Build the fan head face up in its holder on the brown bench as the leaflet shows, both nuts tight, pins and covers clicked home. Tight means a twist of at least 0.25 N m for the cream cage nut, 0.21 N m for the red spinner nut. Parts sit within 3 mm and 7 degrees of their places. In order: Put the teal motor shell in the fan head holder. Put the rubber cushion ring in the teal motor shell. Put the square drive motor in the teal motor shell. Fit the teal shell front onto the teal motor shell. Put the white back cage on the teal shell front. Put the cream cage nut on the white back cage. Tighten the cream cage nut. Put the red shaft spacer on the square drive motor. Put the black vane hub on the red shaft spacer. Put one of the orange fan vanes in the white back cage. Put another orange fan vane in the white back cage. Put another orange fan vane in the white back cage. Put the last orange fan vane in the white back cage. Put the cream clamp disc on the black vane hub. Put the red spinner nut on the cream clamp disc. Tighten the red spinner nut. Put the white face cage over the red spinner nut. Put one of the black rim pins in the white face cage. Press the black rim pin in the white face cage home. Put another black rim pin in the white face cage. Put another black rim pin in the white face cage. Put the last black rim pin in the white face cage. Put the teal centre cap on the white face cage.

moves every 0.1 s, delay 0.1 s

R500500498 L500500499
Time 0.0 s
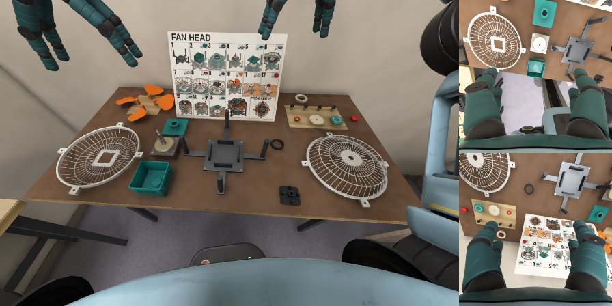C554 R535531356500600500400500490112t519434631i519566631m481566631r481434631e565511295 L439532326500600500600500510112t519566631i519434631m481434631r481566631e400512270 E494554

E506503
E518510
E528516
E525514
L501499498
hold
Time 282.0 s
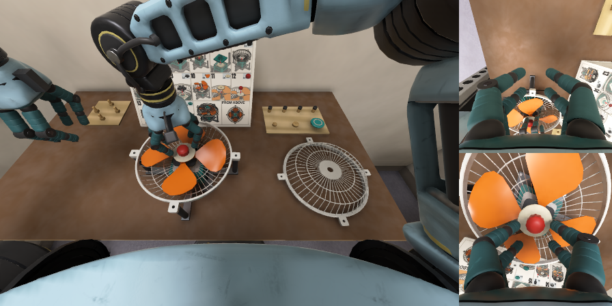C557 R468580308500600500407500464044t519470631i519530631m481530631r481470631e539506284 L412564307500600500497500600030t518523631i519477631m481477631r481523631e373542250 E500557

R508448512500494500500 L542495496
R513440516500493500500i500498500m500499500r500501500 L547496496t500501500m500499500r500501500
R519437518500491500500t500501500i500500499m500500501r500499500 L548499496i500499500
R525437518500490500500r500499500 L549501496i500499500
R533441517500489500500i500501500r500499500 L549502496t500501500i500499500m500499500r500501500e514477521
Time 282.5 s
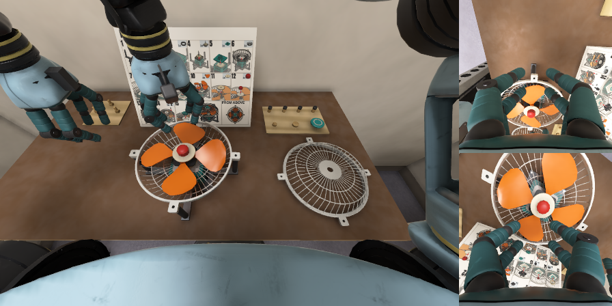C557 R471560313500600500410500456043t519470631i519529631m481529631r481471631e542503282 L427563306499600500497500600031t518524631i519476631m481476631r481524631e376535257 E500557

R541446517500488500500i500499500m500498499r500502500 L549502496t500501500i500498500m500499500r500501500
R551454515500488499500i500500501m500499499r500501500 L550503495i500499500m500499500r500501500
R559462513500487499500e536491495 L550504495t500501500i500499500m500498500r500502500
R565472511500487499500m500501500 L550505496i500499500m500499500r500501500
R568480509500487499500i500498500m500499500r500502500 L549505496t500501500m500499500r500501500
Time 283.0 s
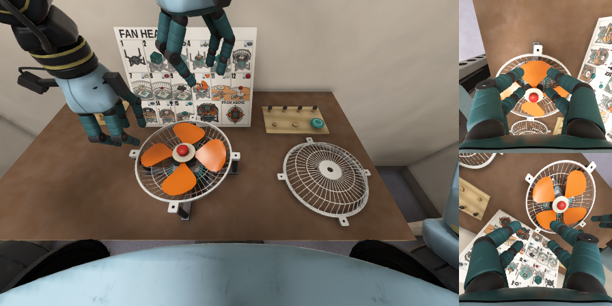C557 R488538320499600500419499442043t519470631i519530631m481529631r481471631e553500281 L448564304499600500497500600034t518525631i519475631m481475631r481525631e383525267 E500557

R570488506500486499500t500501500i500499499m500500501r500501500 L549505496t500501500i500499500m500499500r500501500e529479524
R571495504500486499500 L549506496t500502500i500499500
R572501502500486499500r500499500 L549507496i500499500m500499500r500501500
R572506501500486499500i500498500m500498500r500501500 L549507496i500498500m500498500r500502500
R572511499500485499500i500500501m500500499r500499500 L548508496r500501500
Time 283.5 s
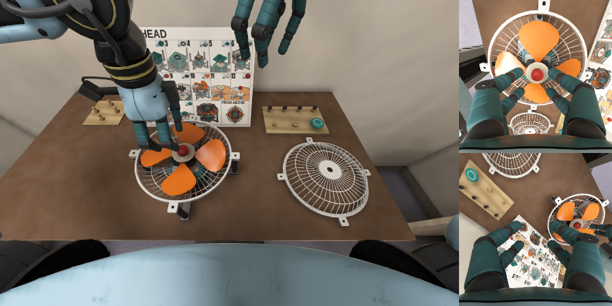C557 R517533323499600500432499427041t519471631i519528631m481529632r481472631e575500278 L468567302499600500497500600037t518527631i519474631m481474631r481526631e396516278 E500557

R570515498500485499500r500500499 L548509496t500501500r500501500
R569519496500485499500i500501500r500499500e551523482 L548510496
R568522495500485499500i500498500m500498500r500502500e548525480 L548511496
R567525493500485499500i500500499m500499500r500501500 L547511495
R565528492500485499500 L547512495
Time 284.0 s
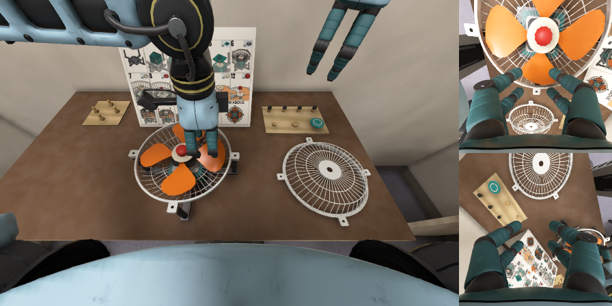C557 R546540322499600500449500414041t519471631i519528631m481528631r481471631e598509271 L488571301499600499497500600040t518528631i519472631m481472631r481527631e413511287 E500557

R563531491499486499500m500501500 L546513496e545497512
R561534490499486499500 L546515496
R560536489500486499500 L545516497
R558538488500486499500 L544517496
R556541486500487499500r500499500 L543520496
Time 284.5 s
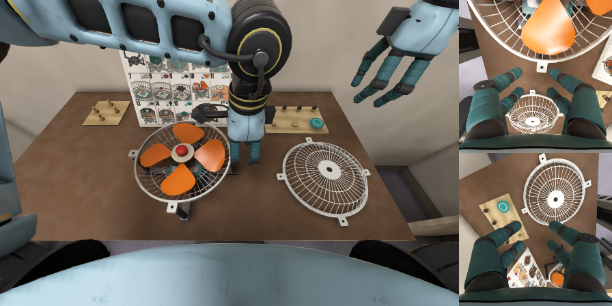C557 R573553319499600500469500405041t519471631i519528630m481528631r481473631e615524260 L507577299499600499497501600040t518528631i519472631m481472631r481527631e432510292 E500557

R553543485500487499500 L541522496
R550546483500488499500 L539526497
R548548482500488498500 L537529497
R544551479500488498500 L531534497
R539554477499489499500 L525538498501500499500
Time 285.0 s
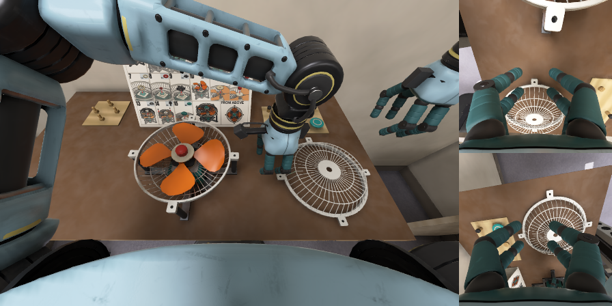C557 R596571313499600500487500401041t519471631i519528630m481528631r481472631e624543247 L525587298499600499497501600040t518528631i519472631m481472631r481527631e450515295 E500557

R530557474499490499500 L516537499
R523558473500491499500 L510531499
R515552476500493499500 L504520499
R509542482500495499500
R504525489
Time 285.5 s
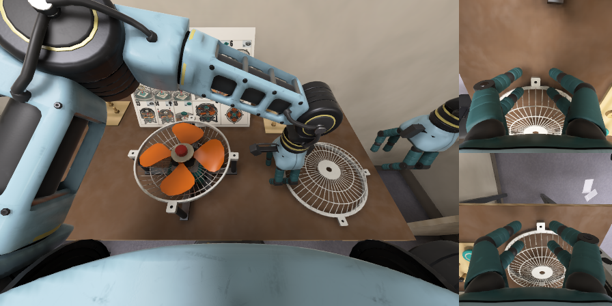C557 R609595303499600500501500400041t519471631i519528630m481528631r481472631e624560231 L532601297499600500497500600040t518528631i519472631m481472631r481527631e459522296 E500557

R501512495
hold
R499500499
hold
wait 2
R498499499
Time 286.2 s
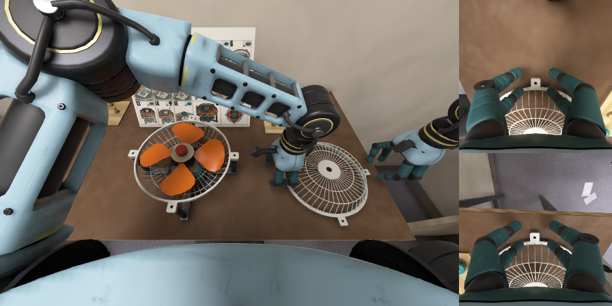C557 R610602300500600500503500400041t519471631i519528630m481528631r481472631e624562227 L532602298500600500497500600040t518528631i519472631m481472631r481527631e460522296 E500557

R497499499 L498499499
hold
hold
hold
L499500499
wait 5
R499504500 L499505499500499500500
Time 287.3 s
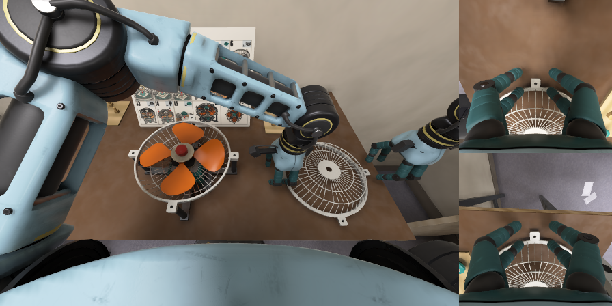C557 R610602300500600500503500400041t519471631i519528630m481528631r481472631e624562227 L532602298500600500497500600040t518528631i519472631m481472631r481527631e459522296 E500557

R499509501501499500500 L498510499
R499515501 L498516499
R499517500 L499518500
R499516499 L499517499
R499513499t500505500i500495500m500495500r500505500 L499513499t500493500i500506500m500506500r500494500
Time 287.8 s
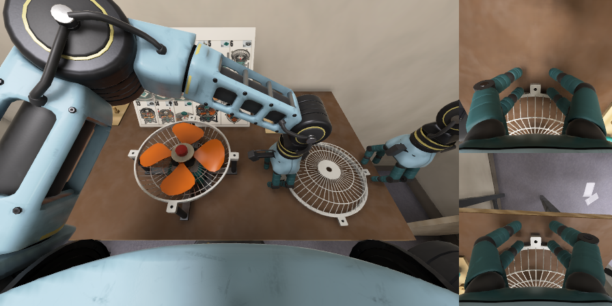C557 R609607301500600500504500400041t519471631i519528630m481528631r481472631e623562227 L532607298500600500496500600040t518528631i519472631m481472631r481527631e460524297 E500557

R499508499t500511500i500489500m500489500r500511500 L499509499t500487500i500512500m500512500r500488500
R499505499t500511500m500488500r500512500 L499505499t500487500i500512500m500512500r500488500
R499503499t500511500i500489500m500489500r500511500 L499505499t500488500i500512500m500513500r500488500
Rt500504500i500490500m500488500 Lt500485494i500519492m500520492r500481492
R499504501t500504500i500496501r500499500 Lt500474486i500534478m500536478r500465478
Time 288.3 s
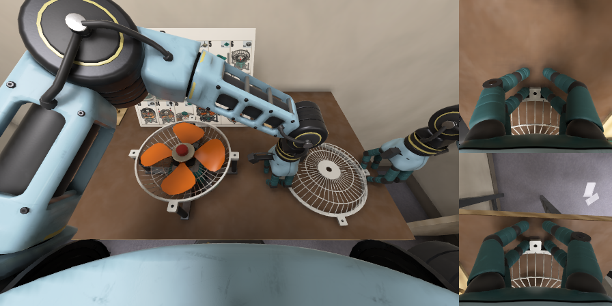C557 R610610301500600500505500400016t519484631i519517631m481522631r481483631e624562227 L532610298500600501496499600016t518517632i519486631m481483632r481516632e462525298 E500557

Rt500504500i500496500m500494499 Lt500470479i500540466m500545464r500455463
Rt500504500i500496500m500493499 Lt500478485i500531473r500457465
Rt500504500i500495500m500492499 Li500530475
Rt500504500i500496500m500494499 Lm500544466
Rt500504500i500496500
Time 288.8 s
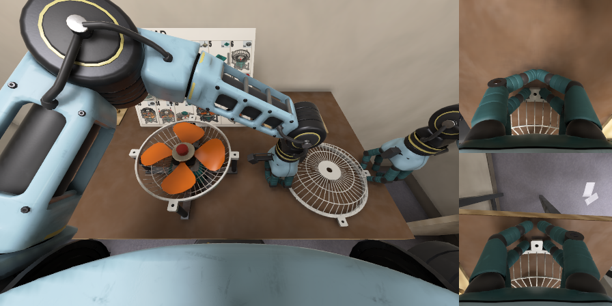C557 R610610301500600499505499400004t519489631i519510631m481521632r481482631e624562227 L532610298501600500496500600000t518506626i519497625m481485630r481514630e461525298 E500557

Rt500504500i500495500m500493499
Rt500504500m500494499
Rt500501500i500499500m500497499r500502500
Rt500513493i500480489m500478491r500521491
Rt500524484i500464473m500463477r500538477
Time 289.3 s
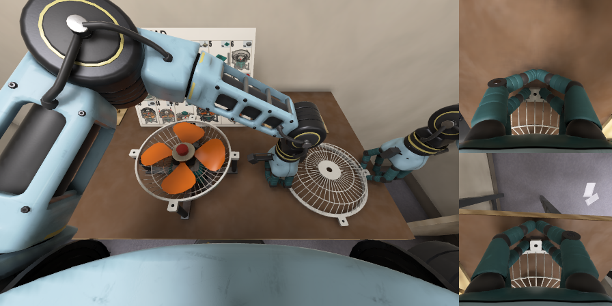C557 R610610301500600500504500400000t519493631i519507631m481518631r481482631e624562227 L532610298501600500496500600000t518506626i519497625m481485630r481514630e461525298 E500557

Rt500530477i500456460m500455466r500545465
hold
Rt500528480m500457467
Rr500542467
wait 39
R500502502 L499503501
L499502501
R500500501 L499501501
R500497501 L499498501
R500493501 L499494501
